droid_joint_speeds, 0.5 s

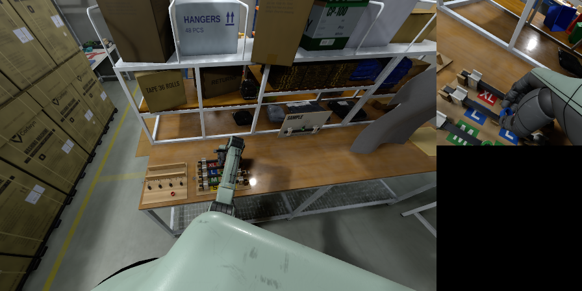R joints 82 30 74 16 -82 -17, 243 -607 111, 4 25 -97, 49 -85 -20, 14, tips 20 39 149, 31 71 149, 8 73 150, -13 51 67. Torso joints 821. Base. Head -69 49. Camera 59 -73 911, 24 -61 -75, -93 -36 0

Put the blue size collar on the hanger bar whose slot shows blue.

[-0.01, -0.02, 0.02, -0.03, 0.01, 0.00, 1.00, -0.004, -0.009, 0.004, 0.000, 0.003, 0.002, 0.000, 0.003, 0.001, 0.000, 0.000, 0.000, 0.000, 0.000, 0.000, 0.000, 0.00, 0.00]
